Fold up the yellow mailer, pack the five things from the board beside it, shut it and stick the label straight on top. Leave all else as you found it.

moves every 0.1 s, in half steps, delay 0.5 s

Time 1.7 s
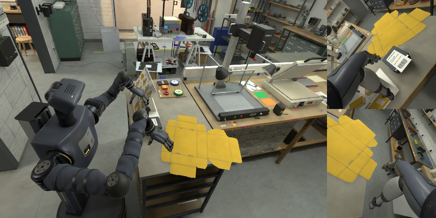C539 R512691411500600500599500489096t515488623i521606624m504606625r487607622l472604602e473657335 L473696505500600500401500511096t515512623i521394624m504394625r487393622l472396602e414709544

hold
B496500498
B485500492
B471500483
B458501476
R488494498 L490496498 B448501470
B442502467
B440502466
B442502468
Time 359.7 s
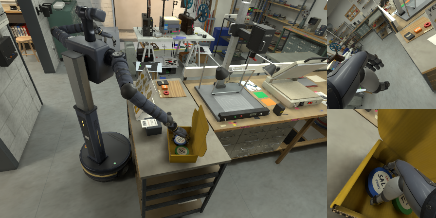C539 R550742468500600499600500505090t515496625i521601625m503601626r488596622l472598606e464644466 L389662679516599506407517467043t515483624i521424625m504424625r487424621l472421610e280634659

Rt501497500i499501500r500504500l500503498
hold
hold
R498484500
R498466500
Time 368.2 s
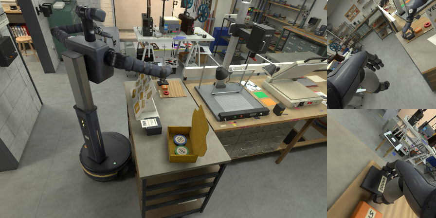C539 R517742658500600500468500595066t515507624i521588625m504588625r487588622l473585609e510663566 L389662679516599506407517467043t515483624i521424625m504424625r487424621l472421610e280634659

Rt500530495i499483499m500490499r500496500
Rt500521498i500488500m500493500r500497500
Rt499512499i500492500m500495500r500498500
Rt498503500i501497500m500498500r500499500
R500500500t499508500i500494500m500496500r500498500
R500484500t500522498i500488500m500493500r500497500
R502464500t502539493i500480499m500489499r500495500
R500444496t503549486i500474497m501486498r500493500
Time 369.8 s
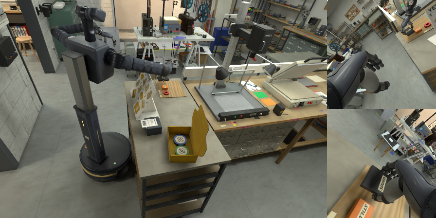C539 R516723653500600500473500596063t516509624i521587626m504588625r487588622l473584609e516652555 L389662679516599505407517467043t515483624i521424625m504424625r487424621l472421610e280634659

R524488415498536500500t499520498
R526496411500538502500t500528496i500485499m500491499r500496500
R524498411500538502500t502542490i499477497m500488498r500494500
R524496411500538500500t503547487i499474497m500486498r501493500
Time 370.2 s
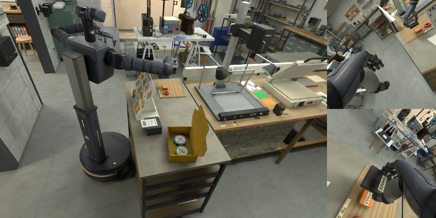C539 R516710639500600500488500599064t516508625i521587625m504588625r487588622l473584609e518644538 L389662679516599506407517467043t515483624i521424625m504424625r487424621l472421610e280634659

R524496411498538500500t503549486i500473496m500485498l500498500
R526496411498538500500i500473496
R528498411500538500500t502546488i500474497m501485498
R528498409500538500500t501540491i499478498m501487499r500494500
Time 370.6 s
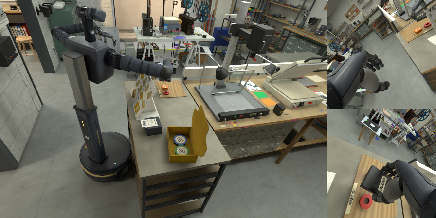C539 R521709620500600500516500599064t515508624i521587625m504587625r487587622l473584609e515640519 L389662679516599506407517467043t515483624i521424625m504424625r487424621l472421610e280634659

R528498409498538500500t501533494i499482499m501489499r500495500
R528496411498538502500t500528496i500485499m500491499r500496500e459484443
R526496413500538502500t500524497i500487499r500497500
R526494413500538500500t500522497m500492499
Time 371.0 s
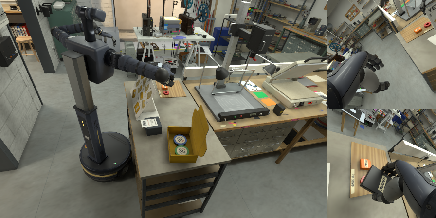C539 R528708598500600501547499588064t515508625i521587625m504587625r488587622l473582609e507635502 L389662679516599506407517467043t515483624i521424625m504424625r487424621l472421610e280634659

R524496413498538500500t500527496i500485499m500491499
R524494411498538500500t501537492i500480498m500488498r500495500e453492455
R524494411500538500500t502544489i499476497m501486498r501494500
R524496411500534500500t502545488i499475497
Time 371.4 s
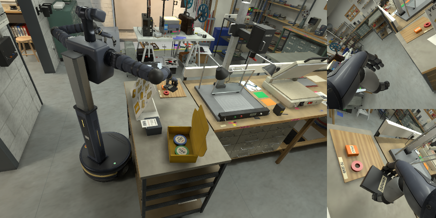C539 R533707581500600500568500574064t515508625i521587625m504587625r487588622l473582609e498631489 L389662679516599506407517467043t515483624i521424625m504424625r487424621l472421610e280634659

R522500411498530500500t502544489
R514502412498524500500t502542490i500476498
R506504410500520500500t501538492i500479498m500488498r500495500
R502504406500516500500t501533494i500482499m500489499e441488467
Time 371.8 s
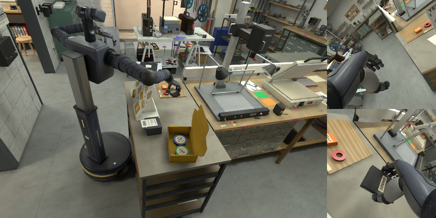C539 R539706562500600500586500551064t515508624i521587625m504587625r487587622l473582609e488629480 L389662679516599506407517467043t515483624i521424625m504424625r487424621l472421610e280634659

R502506406500516500500t500530495i499484499m500490499r500496500
R502508408500516500500t500528496m500491499
R502508408498516500500t500527496i499485499
R502504408498516498500i500485499
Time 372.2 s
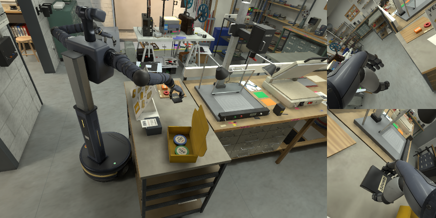C539 R542706543500600500594500534064t515508624i521587625m504587625r488588622l473582609e477625473 L389662679516599506407517467043t515483624i521424625m504424625r487424621l472421610e280634659

R500504408500516500500t501532495i500482499m501489499
R502504408500514500500t501537492i500479498m501488498r500495500
R506506406500514500500t502539491i500478498m500487498
R510506406500510500500t502540491m500487498e490474502
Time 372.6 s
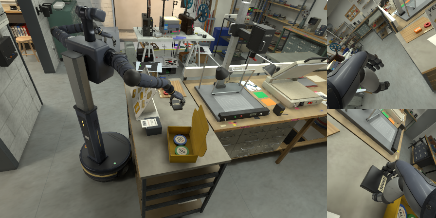C539 R542708520500600500598500521064t515508624i520587625m504587625r487588622l473582609e467622468 L389662679516599506407517467043t515483624i521424625m504424625r487424621l472421610e280634659

R512504412
R510504420498502500500t501538492
R508504428498502500500t501536493i499480498m500488498e525462521
R508502430500504500500t501533494i499481498m500489498e500500502
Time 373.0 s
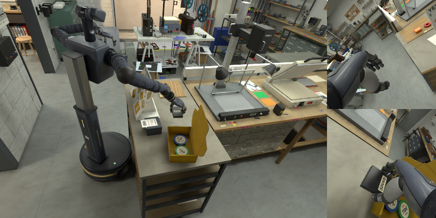C539 R543709500500600500599500510064t515508624i521587625m504587625r487588622l473582609e460617466 L389662679516599506407517467043t515483624i521424625m504424625r487424621l472421610e280634659

R508500422500504498500t501532495i499482499r501496500
R508502414t500531495i500483499m501490499
R508506410500502500500t500530495
R508508410t501532495r500496500
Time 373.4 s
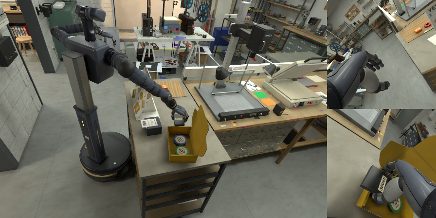C539 R545710484500600500600500509064t515508624i521587625m504587625r487587622l473582609e463609470 L389662679516599506407517467043t515483624i521424625m504424625r487424621l472421610e280634659

R510508412498502500500t501535493i500481498m500489498
R510512418
R508524434
R509534452
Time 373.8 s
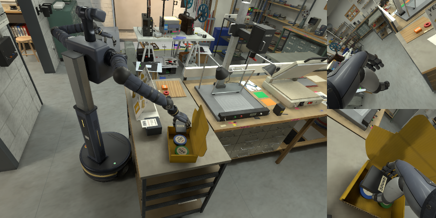C539 R547711466500600500600500506064t515508624i521587625m504587625r488587622l473582609e454624464 L389662679516599506407517467043t515483624i521424625m504424625r487424621l472421610e280634659

R507538470
R506532484
R502516494
R500504498500502500500t501534494i499481499
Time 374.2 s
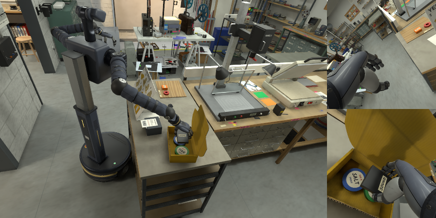C539 R549716448500600500600500505064t515508624i521587625m504587625r487587622l473582609e453639463 L389662679516599506407517467043t515483624i521424625m504424625r487424621l472421610e280634659

R498498500
hold
R500500500
R502506498t501536493i500480498
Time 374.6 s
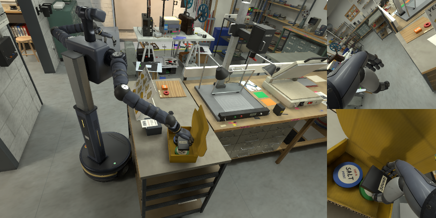C539 R550721444500600500600500505064t515508624i521587625m504587625r487587622l473582609e456646464 L389662679516599506407517467043t515483624i521424625m504424625r487424621l472421610e280634659

R504512498
R504522500
R504528500
R504528500
